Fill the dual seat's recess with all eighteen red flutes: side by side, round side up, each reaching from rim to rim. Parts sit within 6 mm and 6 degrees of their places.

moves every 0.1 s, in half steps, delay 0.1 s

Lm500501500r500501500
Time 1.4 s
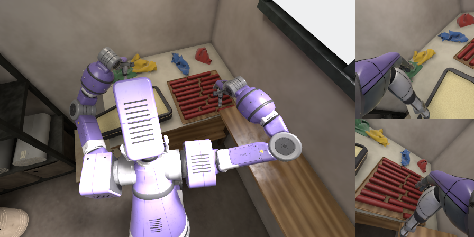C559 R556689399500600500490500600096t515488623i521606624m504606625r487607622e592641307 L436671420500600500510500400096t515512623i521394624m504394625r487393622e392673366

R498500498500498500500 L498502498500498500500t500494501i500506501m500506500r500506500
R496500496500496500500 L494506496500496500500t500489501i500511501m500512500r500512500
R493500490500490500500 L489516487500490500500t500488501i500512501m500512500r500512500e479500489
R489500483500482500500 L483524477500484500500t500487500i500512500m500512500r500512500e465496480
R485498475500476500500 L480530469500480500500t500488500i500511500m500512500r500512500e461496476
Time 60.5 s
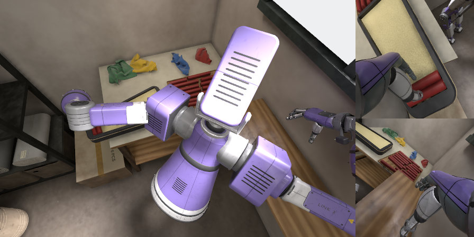C559 R626659334500600500457500590096t515488623i521606624m504606625r487607622e634640247 L382728381456587477424451458018t515476625i515430626m506456574r490460566e417634335

L506464502
L504474500
hold
L500496500
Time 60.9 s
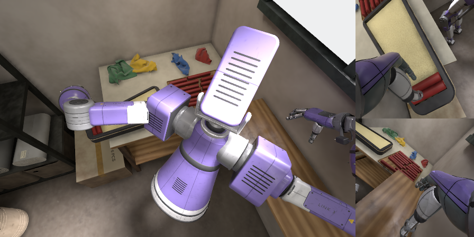C559 R626659334500600500457500590096t515488623i521606624m504606625r487607622e634640247 L383721382456587477424451458018t515477625i515430626m506456574r490460566e418630334

hold
hold
L512500509500498498500
L525502519500496498500
L542502534500494498500
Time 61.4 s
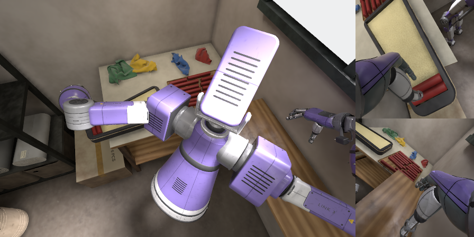C559 R626659334500600500457500590096t515488623i521606624m504606625r487607622e634640247 L386721383458587476424451457018t515477625i515430626m506456574r490460566e418629334

L554500543502492498500
L565498552502488496500
L573498556502486494500
L579498558504486494500
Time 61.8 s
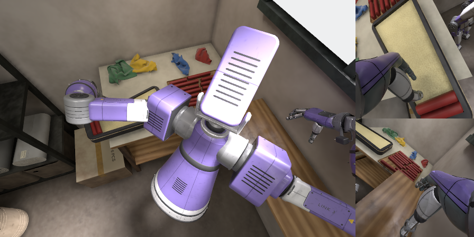C559 R626659334500600500457500590096t515488623i521606624m504606625r487607622e634640247 L397721392461588474426453452018t515476625i515430626m506456574r490460566e418627338

L583498561504484496500
L591498565504484496500
L591500563504484494500
L589500557504484494500
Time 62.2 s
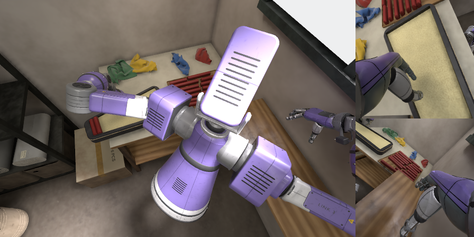C559 R626659334500600500457500590096t515488623i521606624m504606625r487607622e634640247 L417721407467590473431457441018t515476625i515430626m506456574r490460566e419623349

L589498553504484494500
L589498553504484494500
L585498553506482494500
L591500553506482494500
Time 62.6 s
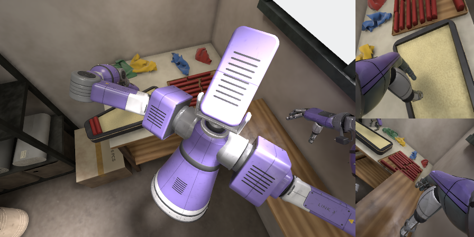C559 R626659334500600500457500590096t515488623i521606624m504606625r487607622e634640247 L436720418474592472437461432018t515476625i515430626m506456574r490460566e420621360

L597500553506482494500
L595500551506482494500
L593502549506480494500
L594502547506478494500
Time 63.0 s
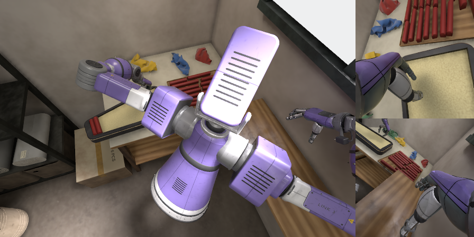C559 R626659334500600500457500590096t515488623i521606624m504606625r487607622e634640247 L453721427480594473445466424018t515476625i515430626m506456574r490460566e423620370

L596500545506478496500
L594500543506480496500
L594502543508478496500
L596498541508476494500
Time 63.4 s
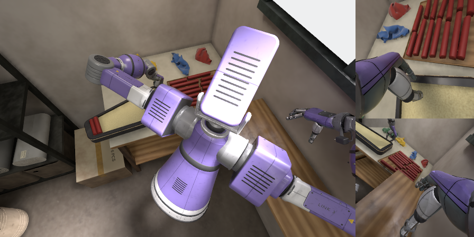C559 R626659334500600500457500590096t515488623i521606624m504606625r487607622e634640247 L473721437486596474456470415018t515476625i515430626m506456574r490460566e426625382

L600494542508476494500
L598494540510478497500
L598500536510476499500
L598502532510476499500
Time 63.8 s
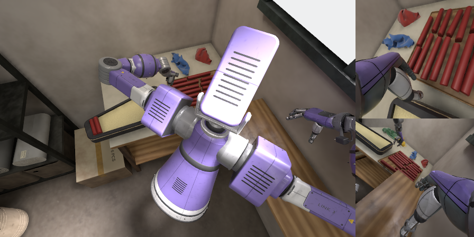C559 R626659334500600500457500590096t515488623i521606624m504606625r487607622e634640247 L494720445493597478470477408018t515476625i515430626m506456574r490460566e429638394

L601500528508476496500
L599498526510476497500
L601498524510476499500
L603500518510476501500e587574553
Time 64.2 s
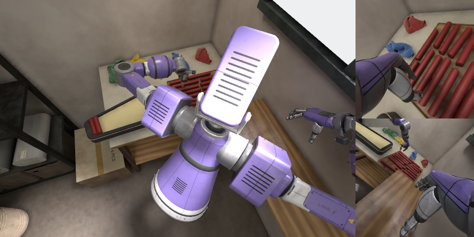C559 R626659334500600500457500590096t515488623i521606624m504606625r487607622e634640247 L514720451498599483486483402018t515476625i515430626m506456574r490460566e440656406

L604502512510476501500
L602502508510478501500
L602504504508478500500
L604500498508478500500
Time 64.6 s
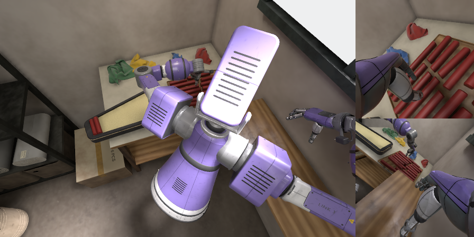C559 R626659334500600500457500590096t515488623i521606624m504606625r487607622e634640247 L536720454500599489503489401018t515476625i515430626m506456574r490460566e459670416

L603500490510478501500
L601500482510478501500e613526514
L603502478510478501500
L597504477508480502500
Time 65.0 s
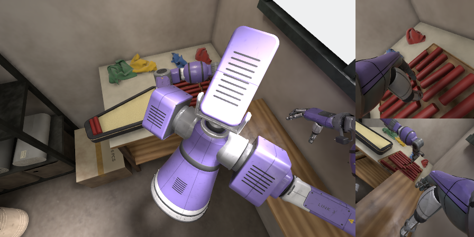C559 R626659334500600499457500590096t515488623i521606624m504606625r487607622e634641247 L560721451501600496521496402018t515476625i515430626m506456574r490460566e489680420

L587512477508482502500
L561524483506488500500
L537536488
L520546497
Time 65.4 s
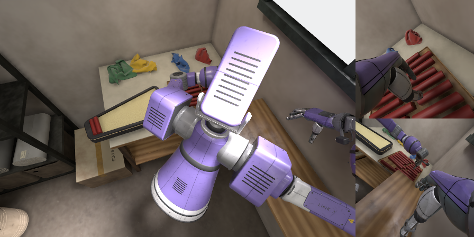C559 R627659334500600500457500590096t515488623i521606624m504606625r487607622e634641247 L573724448500600500530500405018t515476625i515430626m506456574r490460566e504682418

L512552501
L506548502500500500500e504512492
L502544500
L500532502
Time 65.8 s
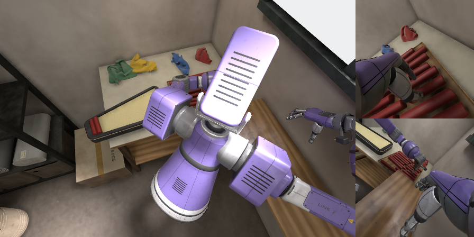C559 R626659334500600500457500590096t515488623i521606624m504606625r487607622e634641247 L575734448500600500530500405018t515476625i515430626m506456574r490460566e507686416

L500526500
L500514502
hold
hold
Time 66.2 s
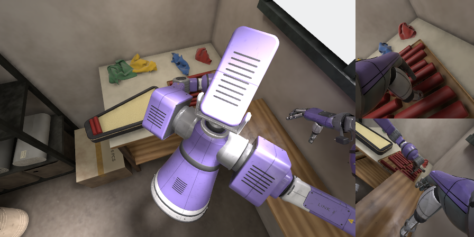C559 R626659334500600500457500590096t515488623i521606624m504606625r487607622e634641247 L575738448500600500530500405018t515476625i515430626m506456574r490460566e507688415

hold
L500504500
L500508500
L500514500
L500516502
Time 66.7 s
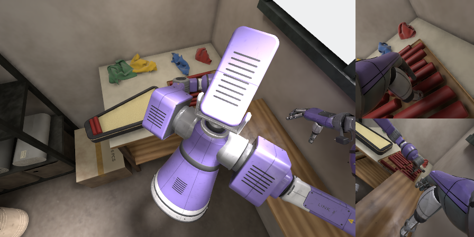C559 R626659334500600500457500590096t515488623i521606624m504606625r487607622e634641247 L575740448500600500530500405018t515476625i515430626m506456574r490460566e507688414

L498516502
L500512502
hold
hold
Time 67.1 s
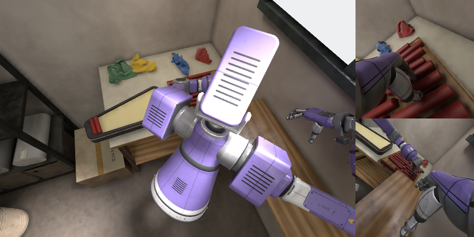C559 R626659334500600500457500590096t515488623i521606624m504606625r487607622e634641247 L575742449500600500530500405018t515476625i515430626m506456574r490460566e507689414

hold
Lt500505500i500496500
Li500495500
hold
hold
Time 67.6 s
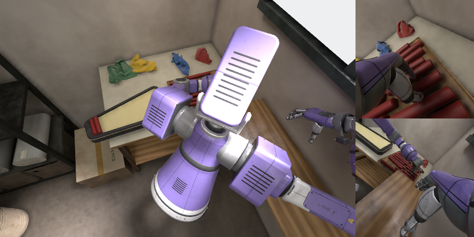C559 R626659334500600500457500590096t515488623i521606624m504606625r487607622e634641247 L575742449500600500530500405024t515480625i515426626m506456574r490460566e507689414

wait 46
L500502500
hold
L500502500
hold
hold
L500502500t500494500i500506500
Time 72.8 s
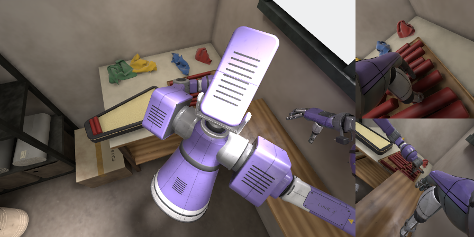C559 R626659334500600500457500590096t515488623i521606624m504606625r487607622e634641247 L575743449500600500530500405026t515481625i515425626m506456574r490460566e507689414

L500504500
L502508498498498500500t500498500i500503500
L502510498t500494499i500506499m500500499
L502510500t500498500i500502500m500501500
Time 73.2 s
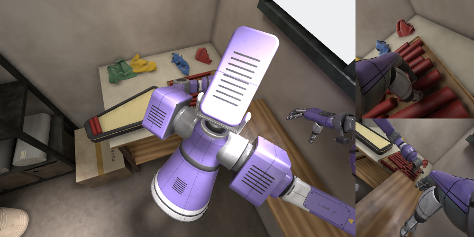C559 R626659334500600500457500590096t515488623i521606624m504606625r487607622e634641247 L575744449500600499531499405018t515476625i515430626m506456574r490460566e508690413

L500510500
L500508500m500500501
hold
hold
